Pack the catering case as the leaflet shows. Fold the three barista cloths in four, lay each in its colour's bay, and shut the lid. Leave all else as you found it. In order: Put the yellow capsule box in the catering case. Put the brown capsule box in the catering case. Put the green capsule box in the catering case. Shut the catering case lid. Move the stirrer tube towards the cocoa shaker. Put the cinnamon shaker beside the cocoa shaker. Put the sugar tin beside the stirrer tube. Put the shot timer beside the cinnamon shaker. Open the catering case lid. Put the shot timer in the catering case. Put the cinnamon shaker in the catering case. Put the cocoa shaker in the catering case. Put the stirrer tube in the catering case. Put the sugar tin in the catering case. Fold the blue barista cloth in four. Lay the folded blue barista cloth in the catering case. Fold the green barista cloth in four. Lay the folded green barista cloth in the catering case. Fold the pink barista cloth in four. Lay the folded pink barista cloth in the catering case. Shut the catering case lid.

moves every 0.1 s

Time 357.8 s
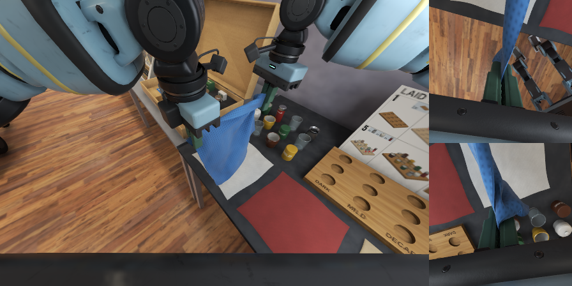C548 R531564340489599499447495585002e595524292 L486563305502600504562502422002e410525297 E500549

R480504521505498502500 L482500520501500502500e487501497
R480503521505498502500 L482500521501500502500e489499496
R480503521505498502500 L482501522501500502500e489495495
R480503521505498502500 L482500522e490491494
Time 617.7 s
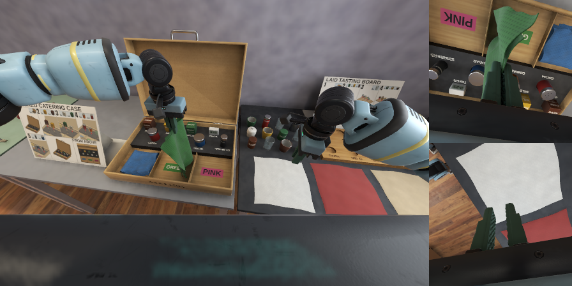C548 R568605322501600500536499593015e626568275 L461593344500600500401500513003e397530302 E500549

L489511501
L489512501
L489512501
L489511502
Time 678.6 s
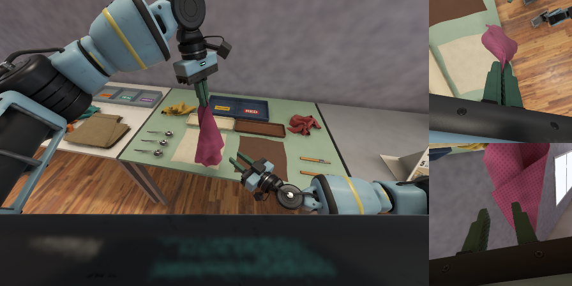C548 R516611331436510576423500436031e622578276 L490566346514598489432501426002e422535311 E500549

L502502501501517501500e508494501
L502502502501517501500e507492500
L502501502501517501500e509493500
L502502502501518501500e510497501
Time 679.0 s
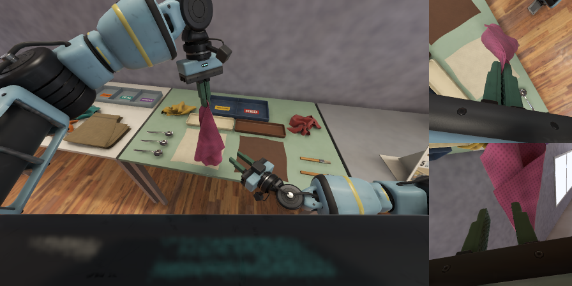C548 R516611331436510576423500436031e622578276 L491567347509599487415501447002e425533311 E500549

L502502502501518501500e509498501
L502502503501517500500e508495500
L501501504501517500500e506492499
L500500504501517500500e506493499
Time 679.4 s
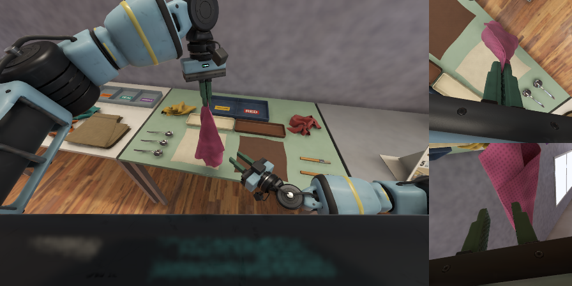C548 R516611331436510576423500436031e622578276 L492567348505599487405501468002e428531311 E500549

L501502504501517500500
L501501504502517500500
L501502504502517500500
L500502504501517500500
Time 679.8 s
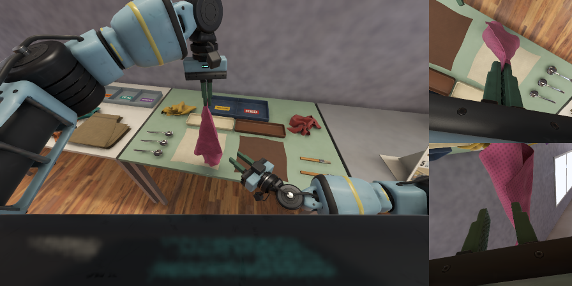C548 R516611330436510576423500436031e622578276 L492568350502599488400501497002e431530311 E500549

L500502504501517500500
L501502504502518500500
L501501504502517500500
L501501504501517500500
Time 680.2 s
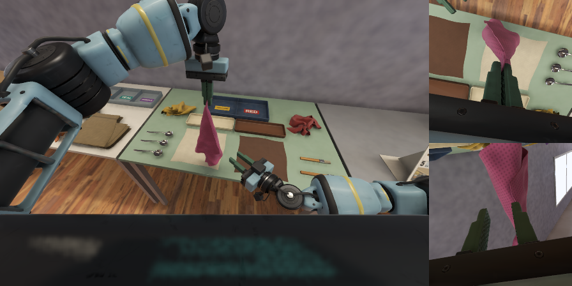C548 R516611330436510576423500436031e622578276 L492569352498599490403501524002e433531311 E500549

L502501504501517500500
L502502504501517500500
L501501505501517500500e504497500
L501501505501516500500e503496499
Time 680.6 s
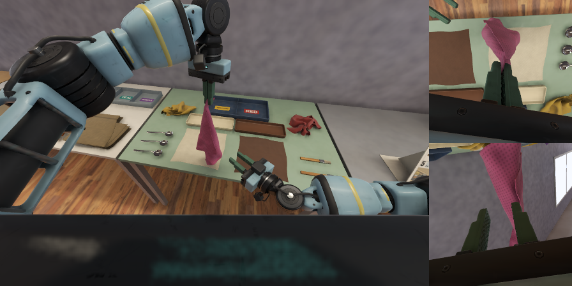C548 R516611330436510576423500436031e622578276 L493569353496600492411501545002e436531311 E500549

L501501502501510500500
hold
L500500500
hold
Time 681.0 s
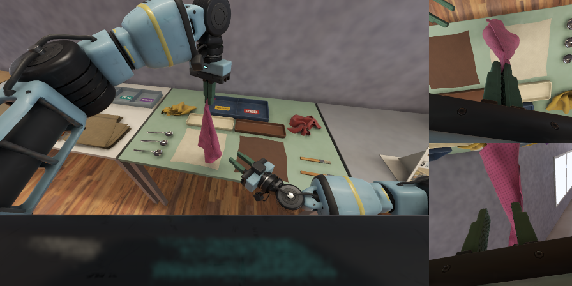C548 R516611330436510576423500436031e622578276 L493569354496600493415500553002e436530311 E500549

hold
hold
hold
hold
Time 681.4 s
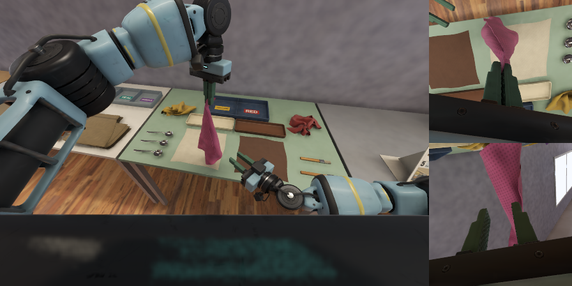C548 R516611330436510576423500436031e622578276 L493569354496600493415500553002e436530311 E500549

hold
hold
hold
hold
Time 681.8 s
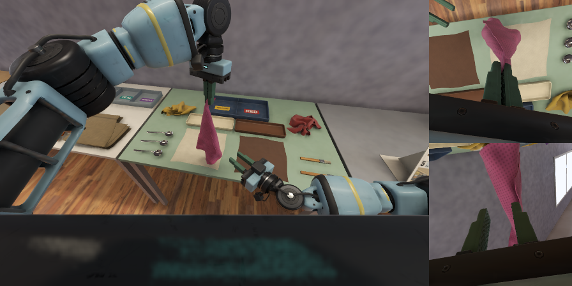C548 R516611330436510576423500436031e622578276 L493569354496600493415500553002e436530311 E500549

hold
hold
hold
hold
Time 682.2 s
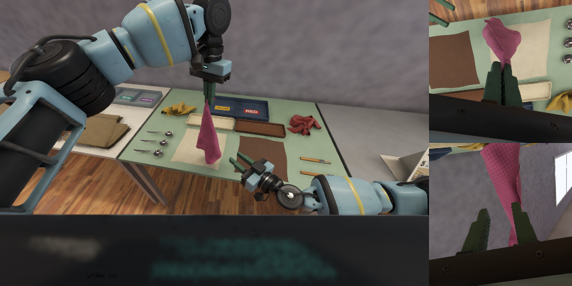C548 R516611330436510576423500436031e622578276 L493569354496600493415500553002e436530311 E500549

hold
hold
hold
hold
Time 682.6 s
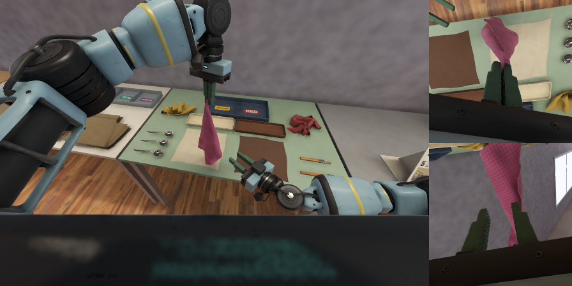C548 R516611330436510576423500436031e622578276 L493569354496600493415500553002e436530311 E500549

hold
hold
hold
hold
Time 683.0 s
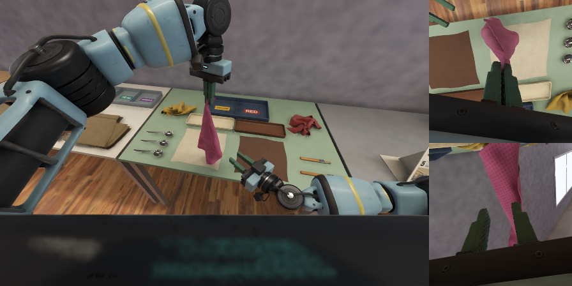C548 R516611330436510576423500436031e622578276 L493569354496600493415500553002e436530311 E500549

hold
hold
hold
hold
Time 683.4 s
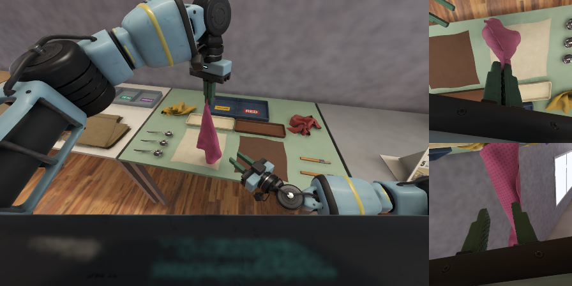C548 R516611330436510576423500436031e622578276 L493569354496600493415500553002e436530311 E500549

hold
hold
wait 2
R493501502499496499496
R486502504498491498493
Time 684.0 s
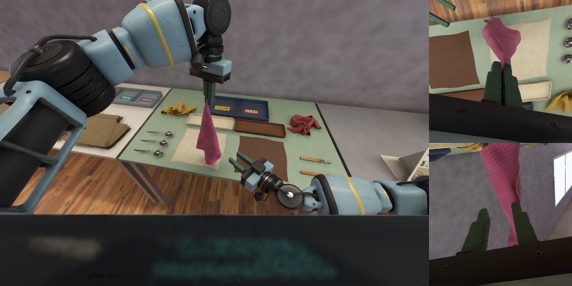C548 R515611330434511575425500434027e621577276 L493569354496600493415500553002e436530311 E500549

R484501505498490497500
R484501505498490497497
R484502504498490497500
R485503503498490498500 L500500500
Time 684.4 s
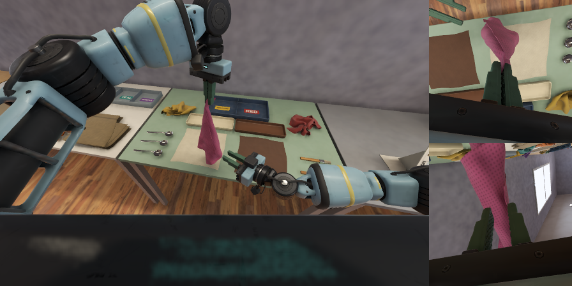C548 R508612332425515565434501424021e619575281 L493569354496600493415500553002e437530311 E500549

R486503505498493499500
R486503507499496499500
R486503508
R488503508500500500503
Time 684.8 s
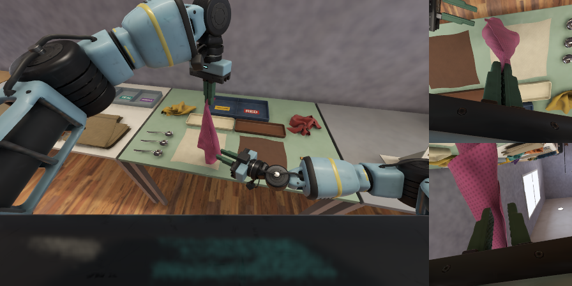C548 R501613335420518557442500419021e615575285 L493569354496600493415500553002e437530311 E500549

R493502505
hold
hold
R500499500500500500503
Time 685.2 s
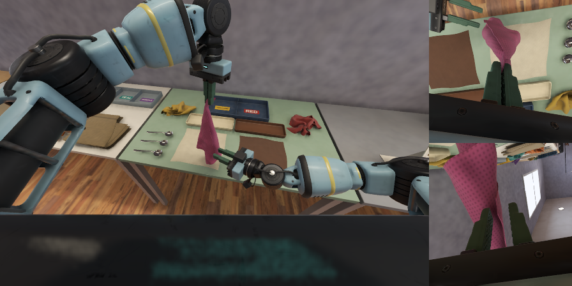C548 R499614337420518558441500419024e613576287 L493569354496600493415500553002e436530311 E500549

R500500500500500500496
R500500500
hold
hold
